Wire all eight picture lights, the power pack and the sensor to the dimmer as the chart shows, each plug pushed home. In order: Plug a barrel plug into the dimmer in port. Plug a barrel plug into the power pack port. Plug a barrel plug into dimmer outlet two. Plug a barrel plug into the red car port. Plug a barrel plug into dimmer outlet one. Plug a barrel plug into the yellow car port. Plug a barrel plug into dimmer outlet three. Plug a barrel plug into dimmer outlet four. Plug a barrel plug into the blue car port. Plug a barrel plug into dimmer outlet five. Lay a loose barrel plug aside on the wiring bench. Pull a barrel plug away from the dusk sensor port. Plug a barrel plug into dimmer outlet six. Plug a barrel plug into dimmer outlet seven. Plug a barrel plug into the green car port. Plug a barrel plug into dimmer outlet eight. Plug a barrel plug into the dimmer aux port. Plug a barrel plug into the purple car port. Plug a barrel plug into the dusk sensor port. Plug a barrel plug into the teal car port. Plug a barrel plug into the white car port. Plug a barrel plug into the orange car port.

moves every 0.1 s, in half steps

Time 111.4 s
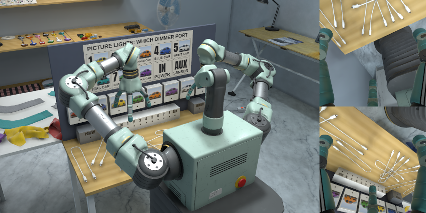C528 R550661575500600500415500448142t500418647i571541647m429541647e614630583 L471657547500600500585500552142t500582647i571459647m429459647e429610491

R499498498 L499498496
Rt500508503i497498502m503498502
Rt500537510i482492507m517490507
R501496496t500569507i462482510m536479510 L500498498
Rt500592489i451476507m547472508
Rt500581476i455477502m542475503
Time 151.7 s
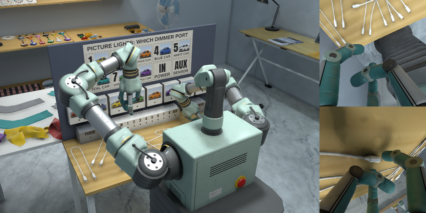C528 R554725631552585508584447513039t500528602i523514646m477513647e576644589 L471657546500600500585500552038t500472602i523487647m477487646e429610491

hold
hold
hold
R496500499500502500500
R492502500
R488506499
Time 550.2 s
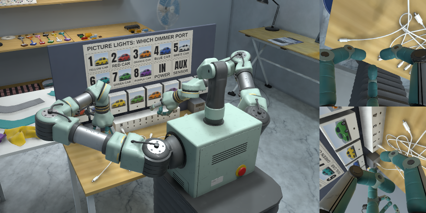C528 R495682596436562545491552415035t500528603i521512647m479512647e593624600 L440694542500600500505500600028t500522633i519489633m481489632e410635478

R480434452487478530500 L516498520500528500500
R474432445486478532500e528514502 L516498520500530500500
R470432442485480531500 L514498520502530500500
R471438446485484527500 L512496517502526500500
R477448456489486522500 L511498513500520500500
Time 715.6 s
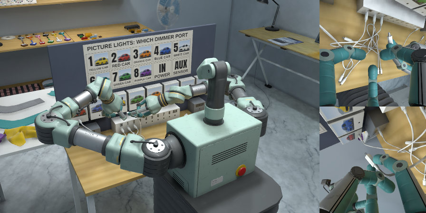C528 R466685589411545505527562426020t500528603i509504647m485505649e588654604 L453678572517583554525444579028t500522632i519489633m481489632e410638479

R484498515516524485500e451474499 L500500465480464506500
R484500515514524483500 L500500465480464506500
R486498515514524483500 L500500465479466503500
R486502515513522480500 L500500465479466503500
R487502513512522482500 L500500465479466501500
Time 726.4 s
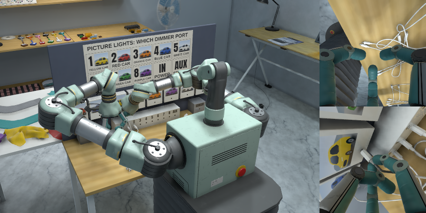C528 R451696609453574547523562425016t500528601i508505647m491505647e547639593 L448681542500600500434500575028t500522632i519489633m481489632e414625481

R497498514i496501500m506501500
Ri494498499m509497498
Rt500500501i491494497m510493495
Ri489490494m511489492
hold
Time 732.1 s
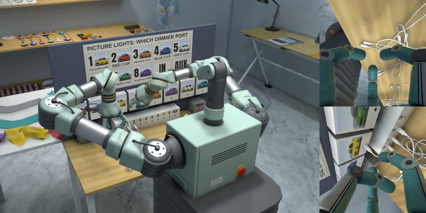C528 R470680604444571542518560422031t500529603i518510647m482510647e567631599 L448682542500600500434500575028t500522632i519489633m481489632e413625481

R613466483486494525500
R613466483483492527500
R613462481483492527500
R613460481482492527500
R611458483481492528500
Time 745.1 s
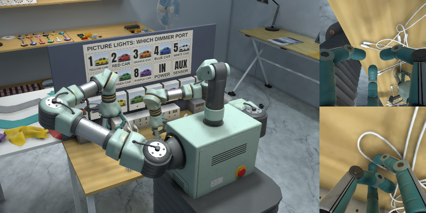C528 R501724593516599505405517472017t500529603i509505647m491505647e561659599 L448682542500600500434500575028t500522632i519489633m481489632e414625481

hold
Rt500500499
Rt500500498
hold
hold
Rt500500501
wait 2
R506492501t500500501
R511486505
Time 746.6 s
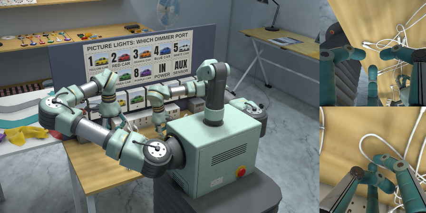C528 R505720595516599505405517472016t500528601i509504647m491505647e565656601 L448682542500600500434500575028t500522632i519489633m481489632e414625481

R527484515500496500500
R527486515500494500500t500501501
R527484515500494500500
R528486513500494500500t500501501
R528486513500494500500t500500501
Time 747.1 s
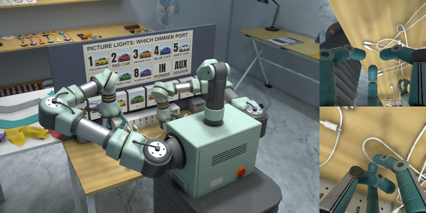C528 R511717599516599505407517469017t500529602i509504647m491505647e571653602 L448682542500600500434500575028t500522632i519489633m481489632e414625481

R530490513500492500500
R530490513500490500500t500500499
R529492515500490500500t500500498
R527494515500490500500
R526496512500492500500t500499500
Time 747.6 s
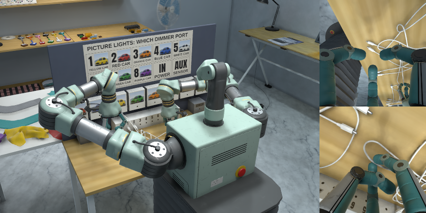C528 R517715602515599506409517462017t500528600i509504647m491505647e578651603 L448682542500600500434500575028t500522632i519489633m481489632e414625481

R521496509500494500500t500500501
R513496505
Rt500500501
Rt500500501
hold
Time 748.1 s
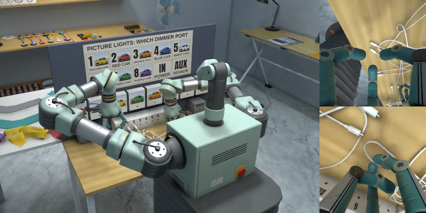C528 R519715604515599507410517460016t500528602i509504647m491505647e581651604 L448682542500600500434500575028t500522632i519489633m481489632e414625481

hold
Rt500500499
R502496499t500500498
R502490499
R502482499500498500500
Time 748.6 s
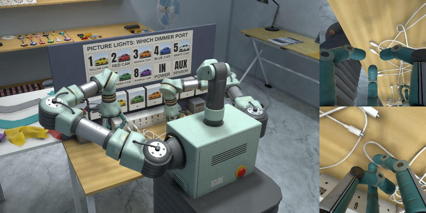C528 R519714604515599507410517460016t500528600i509504647m491505647e581651604 L448682542500600500434500575028t500522632i519489633m481489632e414625481

R502472499500496500500t500500501
R502464499
R502460499502496500500t500500502
R500460498
R502462499500496500500
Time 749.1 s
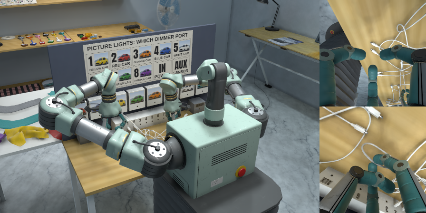C528 R519707604515599508411517457016t500528603i509504647m491505647e581646603 L448682542500600500434500575028t500522632i519489633m481489632e414625481

R502460499500496500500
R504460499500496500500t500500498
R506460499500496500500
R509462498500496500500
R510462500500496500500
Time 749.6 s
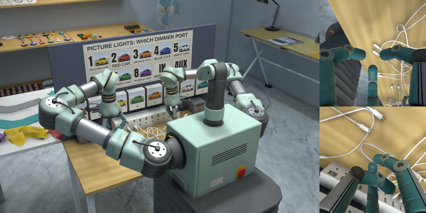C528 R520699604515599508413517454017t500528601i509504647m491505647e582640603 L448682542500600500434500575028t500522632i519489633m481489632e414625481

R510462500500496500500t500500501
R512464501500496500500
R512468501t500500501
R512474501500498500500t500500501
R508482500
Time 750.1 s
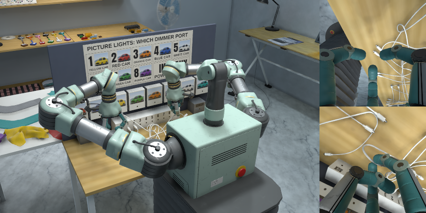C528 R522692604515599508414517452017t500528602i509504647m491505647e584635602 L448682542500600500434500575028t500522632i519489633m481489632e414625481

hold
Rt500500499
Rt500500498
hold
hold
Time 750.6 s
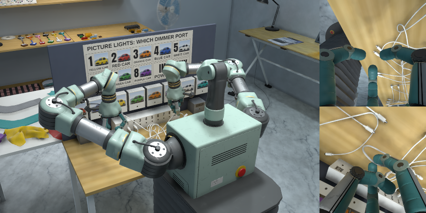C528 R523691604515599508414517452017t500528600i509504647m491505647e585634602 L448682542500600500434500575028t500522632i519489633m481489632e414625481

R497490497500498500500t500500501
R491480494
R486470491500496500500t500500502
R482464488500494500500
R480462487500494500500
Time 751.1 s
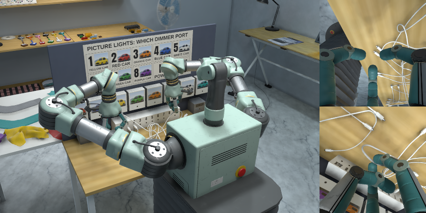C528 R520687603515599509415517449017t500528602i509504647m491505647e582632601 L448682542500600500434500575028t500522632i519489633m481489632e414625481

R478462487500494500500
R478462487500494500500t500500499
R477464484500494500500t500500498
R477466484500494500500
R475466486500494500500
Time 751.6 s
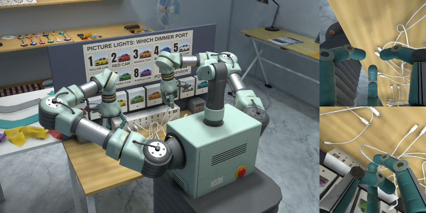C528 R514679600514599509418517446017t500528601i509504647m491505647e577626599 L448682542500600500434500575028t500522632i519489633m481489632e414625481

R475468486500494500500t500500501
R475468486500494500500
R475468482500494500500
R475468484500494500500t500500501
R473468482500494500500
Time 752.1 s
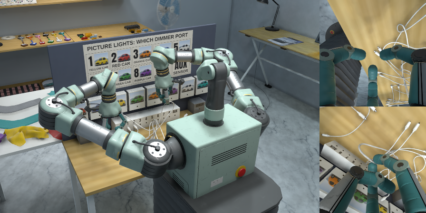C528 R508672597514598510421517442017t500528602i509504647m491505647e570621596 L448682542500600500434500575028t500522632i519489633m481489632e414625481

R471470483500494500500
R472470481501494502500t500500499
R471472483501494502500t500500498
R475476484500494500500
R480482487500496500500
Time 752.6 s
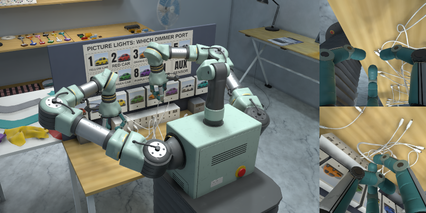C528 R501667593514598511423517438017t500529601i509504647m491505647e564616592 L448682542500600500434500575028t500522632i519489633m481489632e414625481

R490488491t500500501
hold
Rt500500502
hold
hold
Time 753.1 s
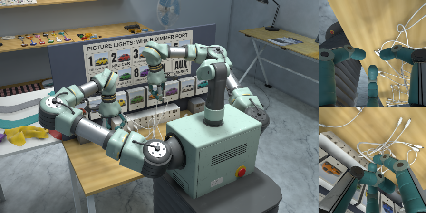C528 R500666593513599511424517438017t500529603i509504647m491505647e562615591 L448682542500600500434500575028t500522632i519489633m481489632e414625481

R499492496500498500500
R496486491500496500500t500500498
R491478488500496498500
R489476485500494498500
R487474485502494499500
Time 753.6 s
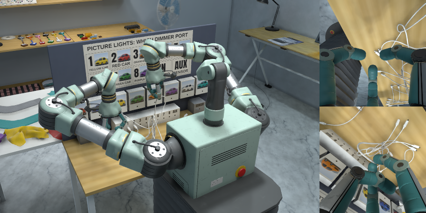C528 R498662591514598512426518435017t500529601i509504647m491505647e560613589 L448682542500600500434500575028t500522632i519489633m481489632e414625481

R488472483502494500500t500500501
R488472483502494500500
R485472484500494500500
R485472484500494498500t500500501
R485472484500494498500
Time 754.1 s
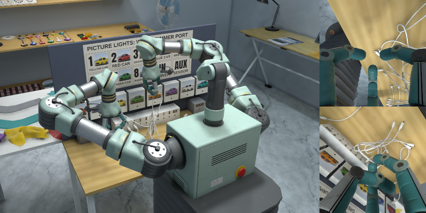C528 R494657587514598513429519432017t500529602i509504647m491505647e556609585 L448682542500600500434500575028t500522632i519489633m481489632e414625481

R486474482502494499500
R488474483502494500500t500500499
R489476485502494500500
R493480488
R496488493500498500500
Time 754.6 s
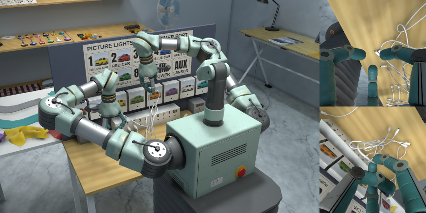C528 R491652584514598515432520430017t500529601i509504647m491505647e552605581 L448682542500600500434500575028t500522632i519489633m481489632e414625481

hold
Rt500500501
hold
hold
hold
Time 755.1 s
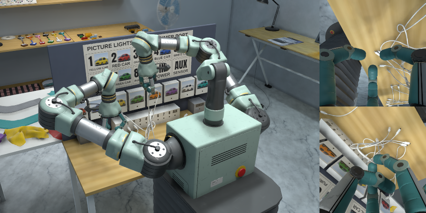C528 R490652584514598515432520429017t500529602i509504647m491505647e552605581 L448682542500600500434500575028t500522632i519489633m481489632e414625481

hold
R504496499t500500499
Rt500499498
hold
R504498499
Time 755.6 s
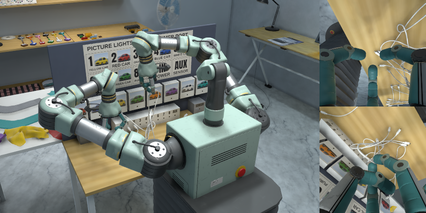C528 R490652584514598515432520429016t500528600i509504647m491505647e552604581 L448682542500600500434500575028t500522632i519489633m481489632e414625481

Rt500500501
hold
Rt500501502
hold
hold
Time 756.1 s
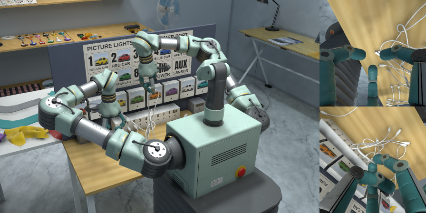C528 R490652584514598515432520429017t500529602i509504647m491505647e552605581 L448682542500600500434500575028t500522632i519489633m481489632e414625481

R497490493500500498500
R488478489503500497500t500500499
R499468496t500499498
R522464509505500497500
R521462509505500497500
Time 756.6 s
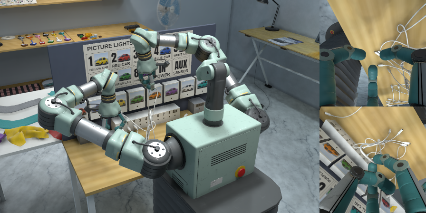C528 R491647584516597517433523430016t500528601i509504647m491505647e551601577 L448682542500600500434500575028t500522632i519489633m481489632e414625481

R494462492505500497500
R488464489505500497500t500500501
R512466503505500495500
R521464509t500501501
R504464499503500497500t500501501
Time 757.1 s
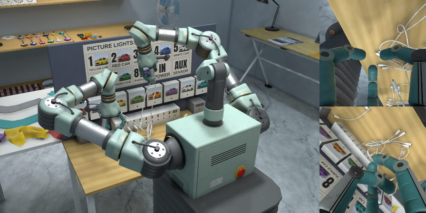C528 R491639585519596520433527431016t500528602i509504647m491505647e550595572 L448682542500600500434500575028t500522632i519489633m481489632e414625481

R492470490503500497500
R494476492505500495500t500500499
R502484499
R506492501
hold
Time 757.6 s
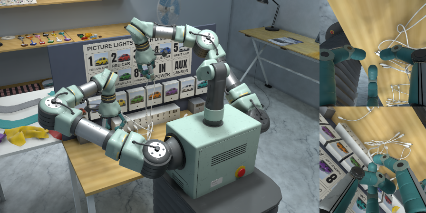C528 R490635584521595522434531431017t500528601i509504647m491505647e547592567 L448682542500600500434500575028t500522632i519489633m481489632e414625481

hold
Rt500500501
hold
Rt500500501
Rt500500501
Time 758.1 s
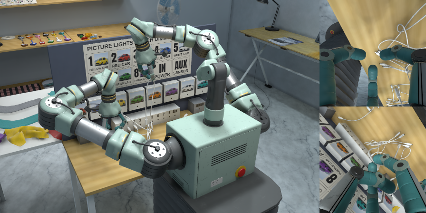C528 R490635584521595522434531431017t500528602i509504647m491505647e547592567 L448682542500600500434500575028t500522632i519489633m481489632e414625481

hold
Rt500500499
hold
hold
hold
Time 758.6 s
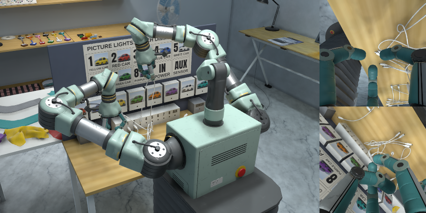C528 R490635584521595522434531431017t500529601i509504647m491505647e547592567 L448682542500600500434500575028t500522632i519489633m481489632e414625481

hold
Rt500500501
hold
hold
hold
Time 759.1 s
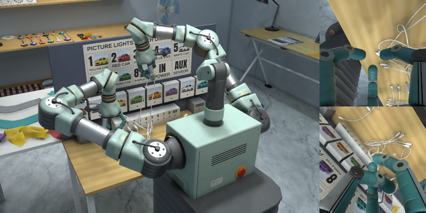C528 R490635584521595522434531431017t500529602i509504647m491505647e547592567 L448682542500600500434500575028t500522632i519489633m481489632e414625481

hold
Rt500500499
hold
hold
hold
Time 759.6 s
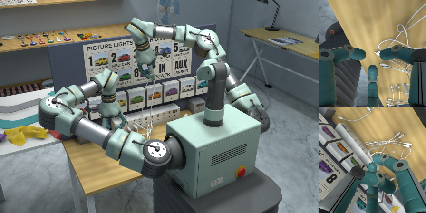C528 R490635584521595522434531431017t500529601i509504647m491505647e547592567 L448682542500600500434500575028t500522632i519489633m481489632e414625481

hold
Rt500500501
hold
hold
hold
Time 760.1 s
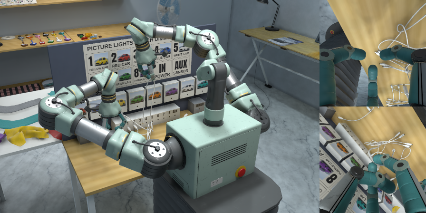C528 R490635584521595522434531431017t500529602i509504647m491505647e547592567 L448682542500600500434500575028t500522632i519489633m481489632e414625481

hold
Rt500500499
hold
hold
hold
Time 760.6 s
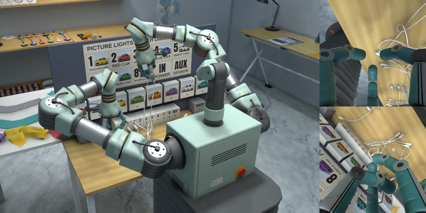C528 R490635584521595522434531431017t500529601i509504647m491505647e547592567 L448682542500600500434500575028t500522632i519489633m481489632e414625481

hold
Rt500500501
hold
hold
hold
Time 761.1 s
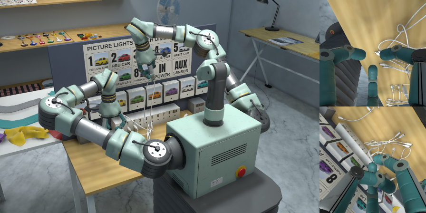C528 R490635584521595522434531431017t500529602i509504647m491505647e547592567 L448682542500600500434500575028t500522632i519489633m481489632e414625481

hold
R488494489495500505500t500500499 L495502485500492500500
R474490480489500512500 L486508472500484500500
R461486474484500515500 L478512460500480500500
R459486474484500517500 L477512458500480500500
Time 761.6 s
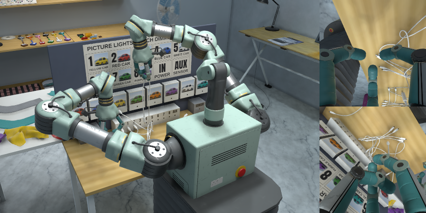C528 R485634581515598516432522430017t500529601i509504647m491505647e545593566 L445683537500600500428500569028t500522632i519489633m481489632e412627477

R459486474484500517500 L476510460500480502500
R460484476486500515500t500500501 L476510460500478502500
R463478489487500513500 L478510460500478502500
R472474498490500510500 L480510461500480500500
R495472487494500507500 L486506472
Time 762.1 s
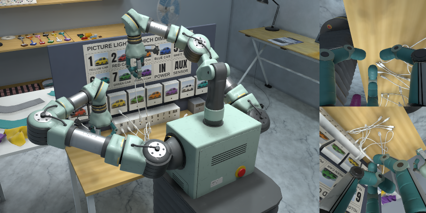C528 R475630577506600505431507428016t500529602i509504647m491505647e538596562 L440686528500600500417500556028t500522632i519489633m481489632e409630467

R515470469 L495502487500494500500
R513472487t500500499
R498472518
R494476517
R504478493
